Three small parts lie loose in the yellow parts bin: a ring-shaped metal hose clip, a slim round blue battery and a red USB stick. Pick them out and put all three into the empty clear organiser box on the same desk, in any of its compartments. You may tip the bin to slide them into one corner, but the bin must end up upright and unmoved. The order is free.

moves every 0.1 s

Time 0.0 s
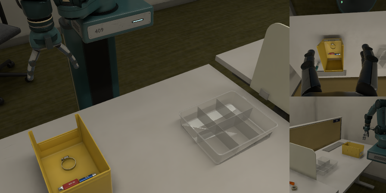C540 R442613411500600500586500551106t500437622i510562623m490562623e446521457

R500500501t500501500i500499500m500499500
R501501499500499500500t500509500i500491500m500491500
R502504495500498500500t500512500i500488500m500488500
R504509489500495500500t500511499i500489499m500489499
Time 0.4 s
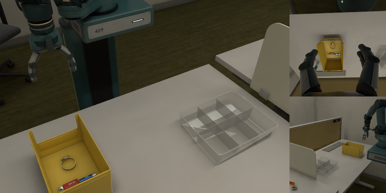C540 R442615410500600500585500553092t500446623i510552624m490552624e446522455

R506514484500493500500t500508499i500490499m500490499
R508519477500491500500t500506500i500489500m500489500
R509523471499488500500t500506500i500488500m500488500
R509524470499487500500t500506500i500488500m500488500
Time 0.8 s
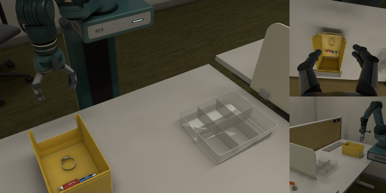C540 R446624398500600501575499566071t500454622i510539623m490539623e447526442

R509523473499488500500t500507500i500488500m500488500
R508521477499489500500t500508500i500488500m500488500
R507519480499491500500t500509500i500488500m500488500
R506516483499493500500t500509500i500488500m500488500
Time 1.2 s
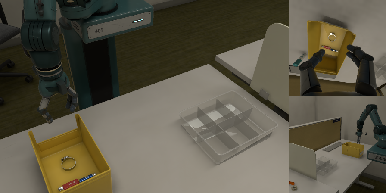C540 R449633388500600501564499577048t500464622i510526623m490526623e449535429

R505514487499494500500t500509500i500488500m500488500
R504513490499495500500t500512500i500495500m500495500
R503511493499496500500t500512500i500495500m500495500
R501509496t500512500i500496500m500496500
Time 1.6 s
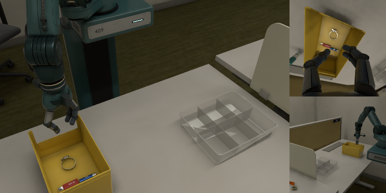C540 R451639384500600500559500581029t500475622i510518623m490518623e451540423

R501507498500499500500t500503499i500496499m500496499
R501504499500499500500t500512496i500488497m500488497
R500501500t500502500i500498500m500498500
R500500501t500510497i500494498m500494498
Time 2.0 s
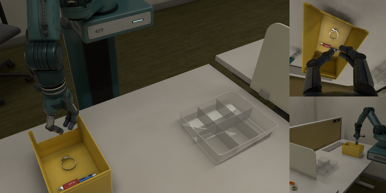C540 R451641383500600500558500582011t500485621i510510622m490510622e451542422

Rt500500501i500504501m500504501
Rt500499501i500504501m500504501
Rt500497502
hold
hold
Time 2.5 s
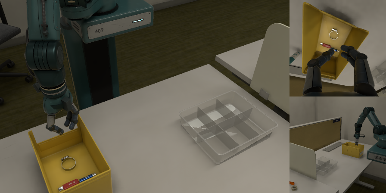C540 R451641383500600500558500582015t500485622i510514623m490514623e451542422

hold
R500499502
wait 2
R500500501
R500506501500499500500
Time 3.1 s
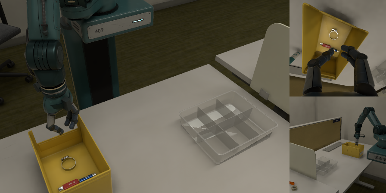C540 R451641383500600500558500582015t500485622i510514623m490514623e451542422

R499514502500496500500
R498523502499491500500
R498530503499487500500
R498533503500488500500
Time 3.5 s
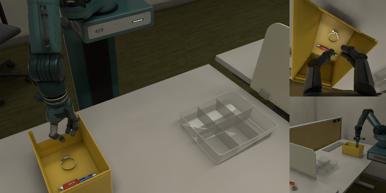C540 R450649383500600500550500587015t500485622i510514623m490514623e450548418

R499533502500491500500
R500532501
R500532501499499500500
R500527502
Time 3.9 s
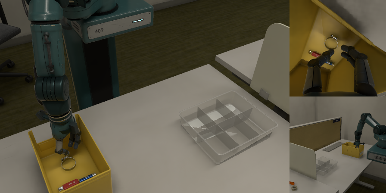C540 R450664384500600500540500592015t500485622i510514623m490514623e450559412

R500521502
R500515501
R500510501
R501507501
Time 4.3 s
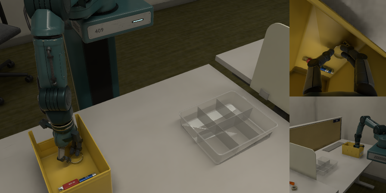C540 R450673384500600500540500592014t500485622i510511621m490514623e450565410

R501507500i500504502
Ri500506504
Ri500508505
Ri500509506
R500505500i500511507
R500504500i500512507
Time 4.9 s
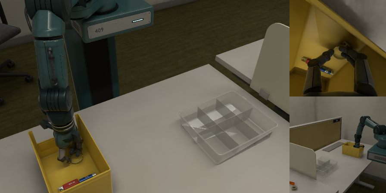C540 R450673384500600500540500592013t500485622i510509619m490514623e450566410

R500498500i500513507
R500492500500501500500i500514507
R500485502500510500500i500514505
R500480503500521500500
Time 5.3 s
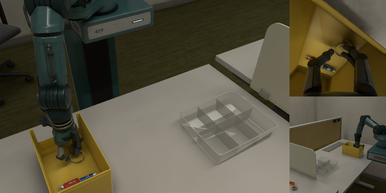C540 R450670384500600500546500589019t500485622i510521627m490514623e450562411

R499483503500529499500i500496498
R498490503500532499500i500492496
R499495503500533500500i500492497
R499496502500534500500
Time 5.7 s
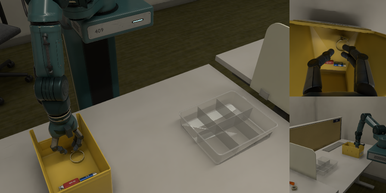C540 R449665385500600500581500558016t500485622i510516624m490514623e450557412

R499497502500534500500i500498499
R499497503500533500500
R499498503500533500500
R499498503500534500500
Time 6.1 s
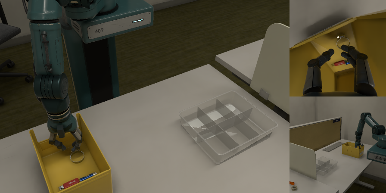C540 R449664385500600500599500510015t500485622i510514623m490514623e450556412

R498498503500534500500
R498499502500533500500
R499499502500533500500
R499499503500534500500
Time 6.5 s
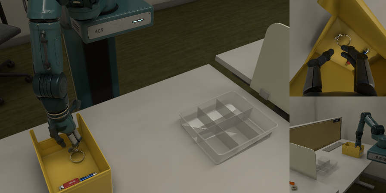C540 R448664386500600500594500466015t500485622i510514623m490514623e451556412

R499499503500534500500
R499499502500533500500
R499499503500533500500
R499499503500534500500
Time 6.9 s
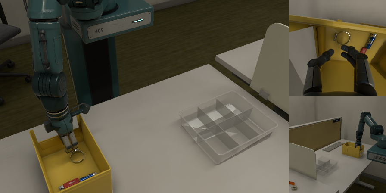C540 R448664387500600500559500420015t500485622i510514623m490514623e451555412

R499499503500534500500
R498499503500533500500
R499499502500533500500
R499499502500534500500
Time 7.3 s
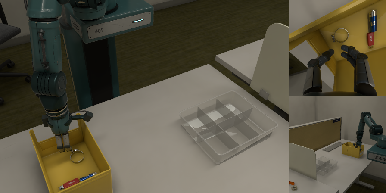C540 R447663387500600500512500401015t500485622i510514623m490514623e451555413

R499499503500534500500
R498499503500533500500
R499499502500528500500
R499499502500521500500
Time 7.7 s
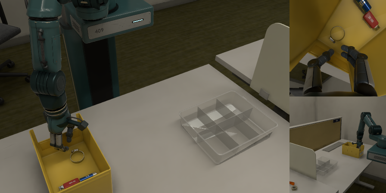C540 R446663388500600500464500407015t500485622i510514623m490514623e451555413

R499499502500515500500
R500499501500510500500
R500499501499505500500
R500500501499502500500
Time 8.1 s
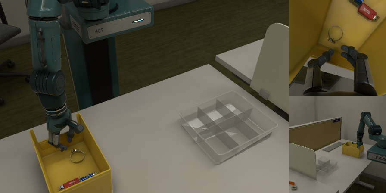C540 R446663388500600500449500414015t500485622i510514623m490514623e452555413

R500500501500501500500
hold
hold
R502503497500501500500
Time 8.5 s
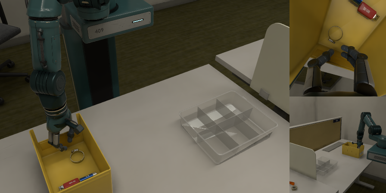C540 R446664388500600500447500415015t500485622i510514623m490514623e452555413

R505507492500502500500
R509511487500504500500
R511513483500505500500
R508515488
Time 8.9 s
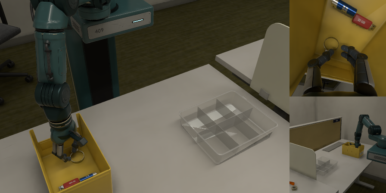C540 R450669382500600501443501418015t500485622i510514623m490514623e454561410

R503516496499501500500
R500513501
R500509502
R500505500
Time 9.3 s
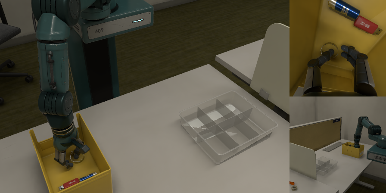C540 R451674381500600500442500418015t500485622i510514623m490514623e455567409

R500503501
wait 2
Rt500504500i500496500m500496500
R499500501
Rt500504500i500496500m500495500
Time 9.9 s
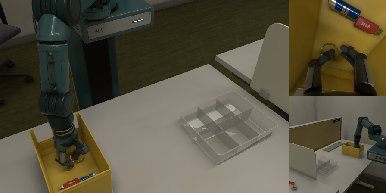C540 R451675381500600500442500418012t500486622i510513623m490513623e455567408

R500500501t500504500i500495500m500495500
Rt500504500
Rt500504500i500495500m500495500
Rt500504500i500495500m500495500
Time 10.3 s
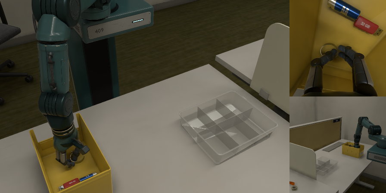C540 R451675381500600500442500418002t500491622i510507623m490507623e455567408

Rt500504500
Rt500501499i500499499m500499499
Rt500505497i500496498m500496498
Rt500509495i500493496m500493496
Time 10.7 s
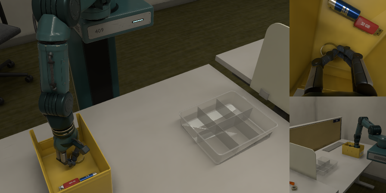C540 R451675381500600500442500418000t500493622i510505623m490505623e455567408

Rt500510495
Ri500493497m500493497
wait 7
R500499501
hold
hold
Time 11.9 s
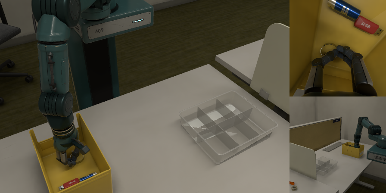C540 R451675381500600500442500418000t500494621i510504622m490504622e455567408

R500494501
R500487501
R500478501
R500469501
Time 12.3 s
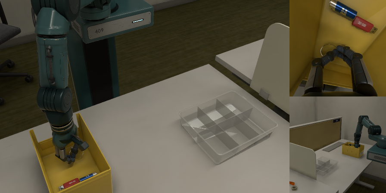C540 R450669381500600500442500418000t500494621i510504622m490504622e455562410

R500459501
R500452501
R502449502
R507451504501498500500
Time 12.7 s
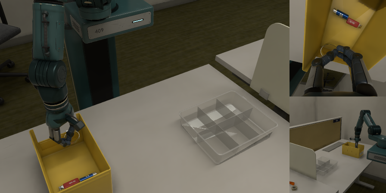C540 R451649381500600499442500418000t500494621i510504622m490504622e457547417

R521461508501493500500
R536473513500488500500
R545486516500486500500
R547495517501485500500
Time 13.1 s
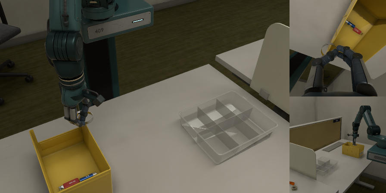C540 R465637386500600499456499410000t500494621i510504622m490504622e466537425

R548499518501484500500
R548499518500484500500
R548499518500484500500
R548500518500484500500
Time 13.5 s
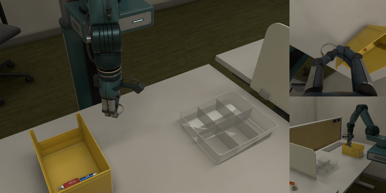C540 R486637394500600500479500402000t500494621i510504622m490504622e480534430

R547500517500484499500
R547499517500484499500
R547499518500485500500
R548499518501485500500
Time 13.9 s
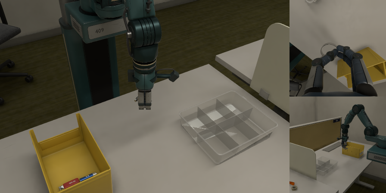C540 R508637402500600499503499400000t500494621i510504622m490504622e494534435

R548500517501484500500
R547500517500484499500
R546502517500484499500
R545504517500485499500
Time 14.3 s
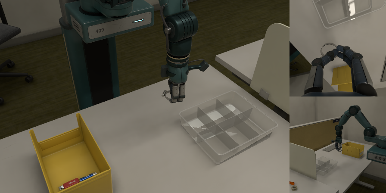C540 R529637410499600500528500404000t500494621i510504622m490504622e507536440

R541509515500486499500
R536513513500488499500
R528518510500491500500
R520521508500493500500
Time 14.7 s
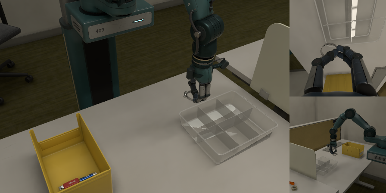C540 R546643416499600500545501411000t500494621i510504622m490504622e518543442

R513521506500495499500
R508520504500497499500
R504518502
R501515501499499499500
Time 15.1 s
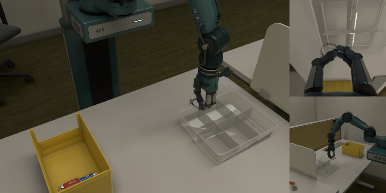C540 R551652417499600500550501413000t500494621i510504622m490504622e524550441

R499510500
R499507500500500500500
R499504500
hold
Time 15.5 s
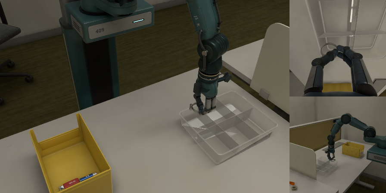C540 R551657417500600500550500413000t500494621i510504622m490504622e525553440

hold
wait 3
R498500500
R497499499
R498499500
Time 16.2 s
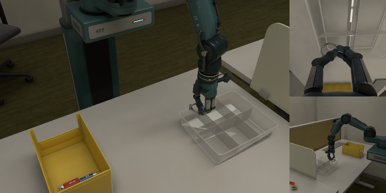C540 R551657417500600500550500413000t500494621i510504622m490504622e525553439

hold
hold
R496505497
R493512494500499500500
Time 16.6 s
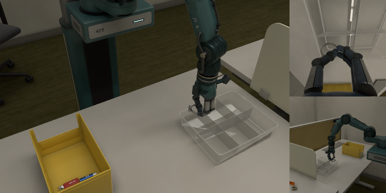C540 R550659416500600500550500414000t500494621i510504622m490504622e525554439

R494521495
R497528498t500508497
R499527500
R499522500
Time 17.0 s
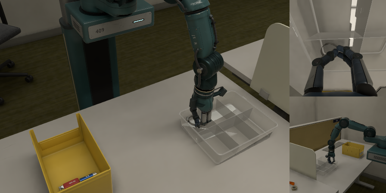C540 R549670415499600500551501414000t500494621i510504622m490504622e527563436

R499515501
R499510501
R499506500
R499503500
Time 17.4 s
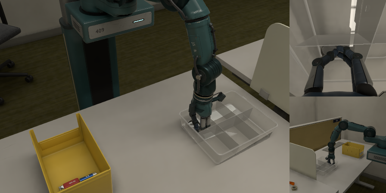C540 R549675415500600500551500414000t500494621i510504622m490504622e528568435

hold
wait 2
Rt500504498i500496498m500496498
Rt500500501i500499500m500499500
Rt500498500i500502500m500502500
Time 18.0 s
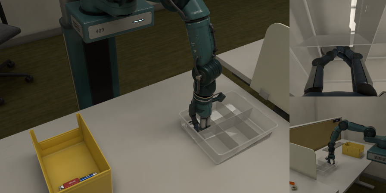C540 R549675415500600500551500414000t500493622i510505623m490504623e528568435

Rt500497500i500503500m500503500
Rt500497499i500504500m500504500
Rt500495500i500506500m500506500
Rm500506500
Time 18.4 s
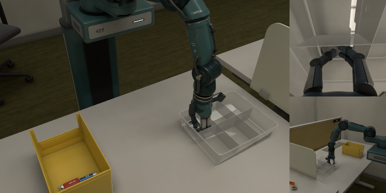C540 R549675415500600500551500414006t500489622i510509623m490509623e528568435

Rt500497500i500504500
Rt500498500
hold
Rm500501501
Rm500501501
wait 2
R499491500t500491500i500510500m500508499
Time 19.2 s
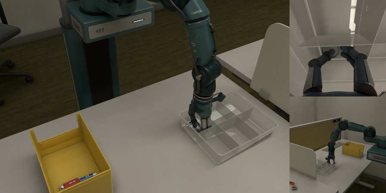C540 R549675415500600500551500414012t500486622i510512623m490513623e528568435

R499481500i500512500
R498470501t500493500i500510500m500507500
R498461501i500503500
R497454499
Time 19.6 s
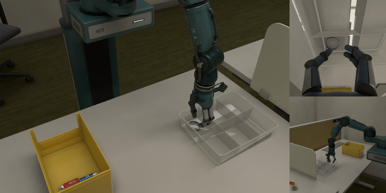C540 R549662415500600500551500414030t500478622i510523623m490521623e525557437

R493451497
R484453492
R474459487
R464470482
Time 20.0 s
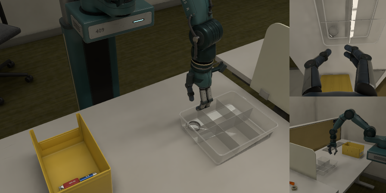C540 R542642412500600500551500414030t500478622i510522623m490521623e515542440

R458481478500499500500
R454490475
R453496475
R453498475
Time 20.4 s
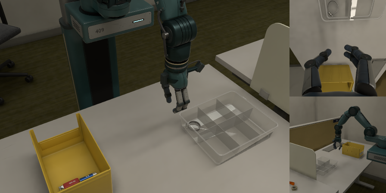C540 R523637401500600500552499414030t500478622i510522623m490521623e502538434

R453499476
R453500476
R453500475500499500500
R453499475
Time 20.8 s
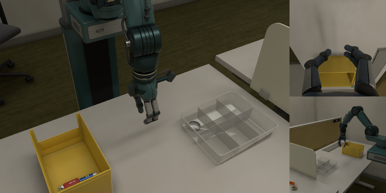C540 R503637390500600500552500415030t500478622i510522623m490521623e488539427

R453499475
R453500475
R453500476
R453499476500499500500
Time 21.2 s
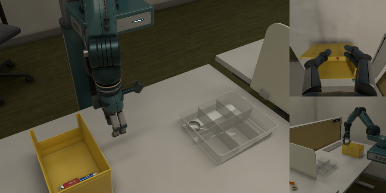C540 R482637378500600500552500415030t500478622i510522623m490521623e475542421

R453499476
R454500476
R455502476
R460508479499499501500
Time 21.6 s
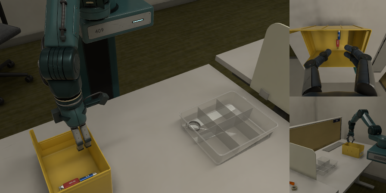C540 R464637368501600501553500415030t500478622i510522623m490521623e462549415

R467515483
R478523489
R488527494
R496526498
